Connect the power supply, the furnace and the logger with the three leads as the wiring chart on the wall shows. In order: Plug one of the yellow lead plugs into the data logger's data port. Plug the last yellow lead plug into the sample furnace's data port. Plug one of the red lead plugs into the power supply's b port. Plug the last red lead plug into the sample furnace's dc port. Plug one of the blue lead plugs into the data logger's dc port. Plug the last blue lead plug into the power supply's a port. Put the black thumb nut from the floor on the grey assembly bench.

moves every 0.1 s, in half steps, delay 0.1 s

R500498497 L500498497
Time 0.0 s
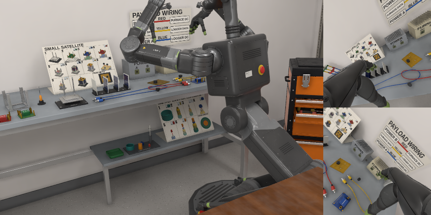C519 R553559766501600500431500573096t515488623i521606624m504606625r487607622l472604602e625566753 L478559697501600501568500427096t515512623i521394624m504394625r487393622l472396602e463559626

B501497499
B504488497
B508476495
B513463492
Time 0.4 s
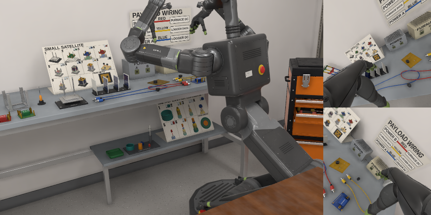C519 R555559768501600501432500573096t515488623i521606624m504606625r487607622l472604602e627566754 L479559699501600501568500426096t515512623i521394624m504394625r487393622l472396602e464559628

B516453490
B518446488
B520440487
B521438486
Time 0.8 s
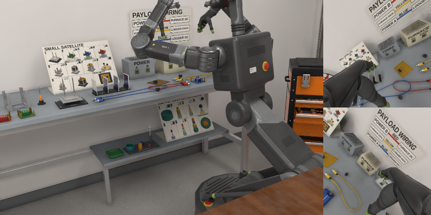C519 R570560789501600500434501575096t515488623i521606624m504606625r487607622l472604602e640566770 L493559723501600501565500424096t515512623i521394624m504394625r487393622l472396602e474559649

B520439487
B519441487
B518446488
B516454490
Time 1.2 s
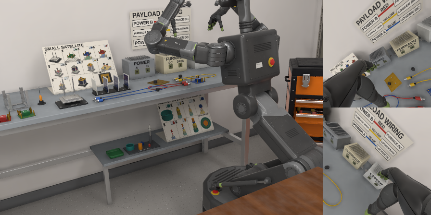C519 R590560813501600500437501578096t515488623i521606624m504606625r487607622l472604602e659566792 L510559750501600501562500422096t515512623i521394624m504394625r487393622l472396602e489559677

B513464492
B508476495
B504488497
hold
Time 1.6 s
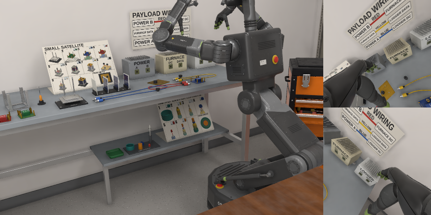C519 R601560826501600500439501579096t515488623i521606624m504606625r487607622l472604602e671565805 L520559764501600500561500421096t515512623i521394624m504394625r487393622l472396602e498559694

hold
hold
hold
hold
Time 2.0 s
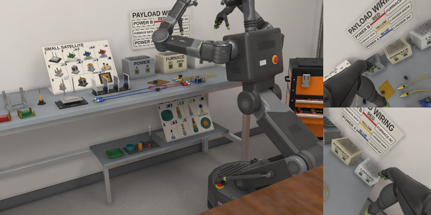C519 R601559825501600500439500579096t515488623i521606624m504606625r487607622l472604602e672565805 L519559763501600501561500421096t515512623i521394624m504394625r487393622l472396602e498559695

hold
hold
hold
hold
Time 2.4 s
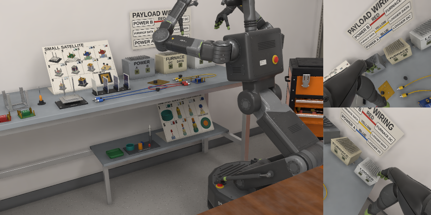C519 R601559825501600500439501579096t515488623i521606624m504606625r487607622l472604602e672566805 L520559764501600501561500421096t515512623i521394624m504394625r487393622l472396602e498559695

Ri499500500m500490500r500497501
Ri497500500m500466493r500476499l501488505
Ri495500500m501446471r501442481l505457504
R500498497i495500500m502453457r502442455l507438480
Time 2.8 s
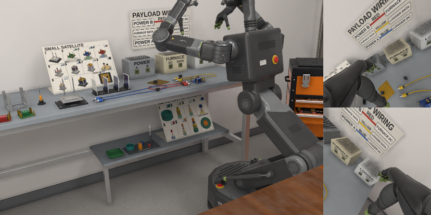C519 R601559825501600500439501579090t515488623i519606624m504580621r487588622l473595606e672566805 L520559764501600501561500421096t515512623i521394624m504394625r487393622l472396602e498559695

Rm501476463r503465451l505452456
Rl502481459
Rm501498493l500499478
Rm501499495r500500495l501501493
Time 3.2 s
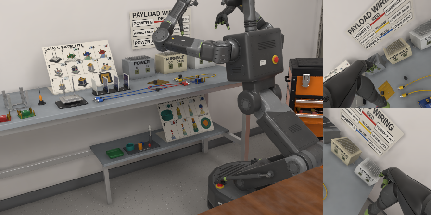C519 R601559825501600500439500579072t515488623i515605624m506544579r490539571l478538565e672566805 L520559764501600501561500421096t515512623i521394624m504394625r487393622l472396602e498559695

Rr500501496l501501496
Rm500500498l501500498
Rl500500499
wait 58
R481512484498502501500t500502501i500492502e500498500 L495498488
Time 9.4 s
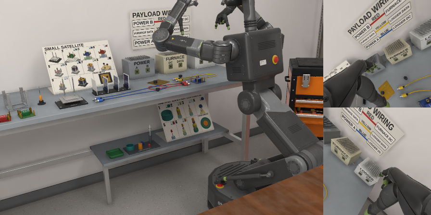C519 R601560825501600500439501579072t515488623i515605624m506543574r490540566l479539560e672566805 L520559764501600501561500421096t515512623i521394624m504394625r487393622l472396602e498559695

R458530470498502504500t500507502i500487502e502488499 L489498478e488494473
R431546453497504505500t500512501i500485498e499480498 L480498467e482488457
R415554443495504507500t500513501i500492498e476486502 L478496461e482482447
R407560437495504507500i500497497 L478498458e482484445
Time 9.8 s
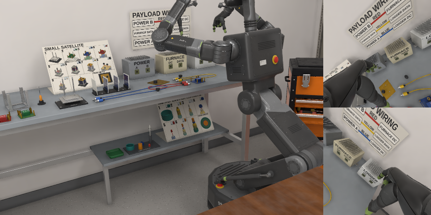C519 R594565821499600499440500580058t515494625i515591625m506543574r490540566l479539560e672564805 L518559761501600501561500421096t515512623i521394624m504394625r487393622l472396602e496557690

R404566437495506507500 L475498455e482484439
R404566437494506508500t500501497 L474498454e484488438
R406568436494506508500t500500499 L473496452e487484435
R410566437495504510500t500502497 L473494452e488488434
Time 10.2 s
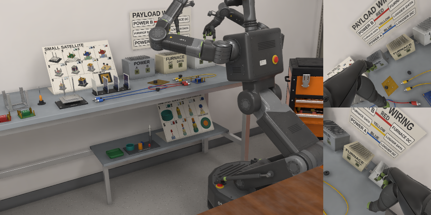C519 R575578809495600495443501582047t515504625i515588622m506543574r490540566l479539560e660566806 L513559752501600501561500421096t515512623i521394624m504394625r487393622l472396602e493554679

R412568436495504510500t500501498 L471494451e491488434
R410566437495506510500t499501498 L474494451e493492436
R407566440496506508500t497500499 L474496451e494500437
R405566441496506508500 L473496450
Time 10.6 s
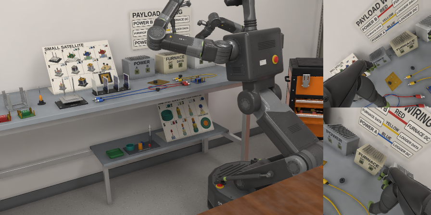C519 R556592796488599492446501584045t515506622i515588622m506543574r490540566l479539560e645572805 L507558743501600501561500421096t515512623i521394624m504394625r487393622l472396602e491552665

R408564441496504508500 L473498452
R412566443495506510500 L475496455
R414570442495506510500 L478498456
R421576447495506510500 L479496460
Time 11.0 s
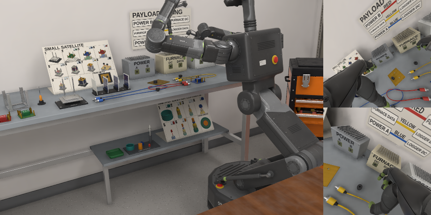C519 R537605785483598489449500586045t512506621i515588622m506543574r490540566l479539560e628579800 L501558734501600501561500420096t515512623i521394624m504394625r487393622l472396602e490554655

R430576452496504508500 L480496464
R449564465498504507500 L484496469500502500500
R466548476 L488494473
R485522489 L494494484
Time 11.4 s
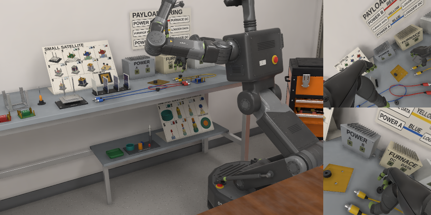C519 R522620775478597487452501588045t512506621i515588622m506543574r490540566l479539560e616587793 L496558726501600501560500420096t515512623i521394624m504394625r487393622l472396602e490556648

R496506495
hold
hold
hold
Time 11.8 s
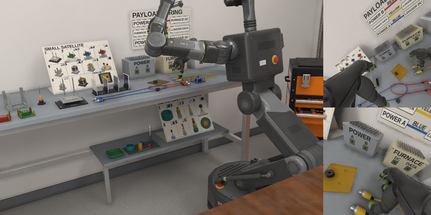C519 R519623773477597487452500588045t512506621i515588622m506543574r490540566l479539560e614588791 L495557724501600501560500420096t515512623i521394624m504394625r487393622l472396602e490556646

hold
R506494500 L504496499
hold
hold
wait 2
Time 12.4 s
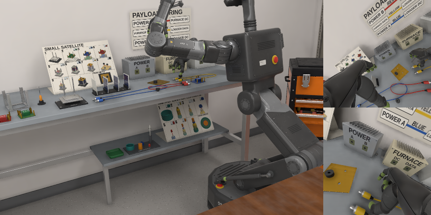C519 R520623774477597487452500588045t512506621i515588622m506543574r490540566l479539560e615588791 L495557724501600501560500420096t515512623i521394624m504394625r487393622l472396602e490556646

R489506496
R476516494500498503500e483516483
R475524492
R484526493
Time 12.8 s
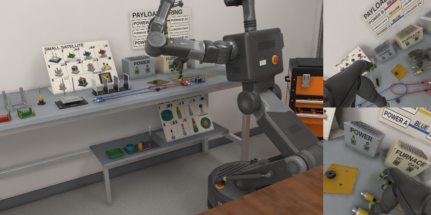C519 R516625773477596487452500587045t512506621i515588622m506543574r490540566l479539560e613589790 L495557724501600501560500420096t515512623i521394624m504394625r487393622l472396602e490556646

R493524495
R497524497t502501498i500497496
R499520498t503504495
R498514501t502507498i500494500m500500499r500500499l500500499
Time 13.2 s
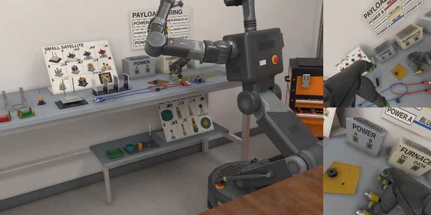C519 R514631772477596487451500587043t514507620i515586620m506543574r490540566l479539560e612592788 L495557724501600501560500420096t515512623i521394624m504394625r487393622l472396602e490556646

R498514501t501501497i500499497m500501500l500501500
R499516498t500503492i500497493
R502518499t500503492i500498492l500500501
R503516500t500505493i500497493
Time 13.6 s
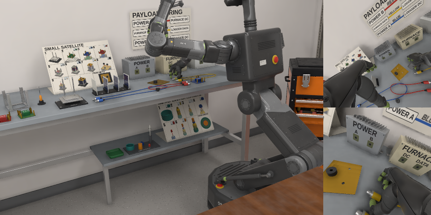C519 R514633772476596487451500587036t516511613i515582614m506544574r490540566l479540559e611593787 L496557724501600501560500420096t515512623i521394624m504394625r487393622l472396602e490556646

R504510502t501505496i501496495m500499500
Rt501505497i501495497
Rt500505499i501496499
Rt500505500i501495500
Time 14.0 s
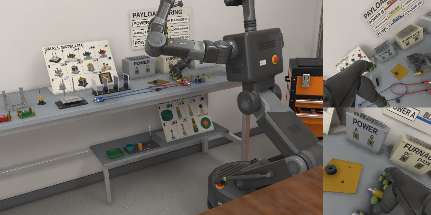C519 R514635772476596487451500587027t517517607i516576608m506543574r490540566l479539560e612594787 L495557724501600501560500420096t515512623i521394624m504394625r487393622l472396602e490556646

Rt500504500i500495500r500500501
Rt500503500i500495500
Ri500495500
Rt500502500i500495500
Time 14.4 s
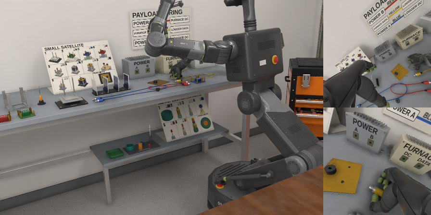C519 R514635772477596487451500587020t517522607i517570608m506543574r490540566l479539560e611594787 L495557724501600501560500420096t515512623i521394624m504394625r487393622l472396602e490556646

Rt501502500i501495500
Rt501503500i501495500
R502498499498500501500t501504500i501495500
Rt500504500i500495500
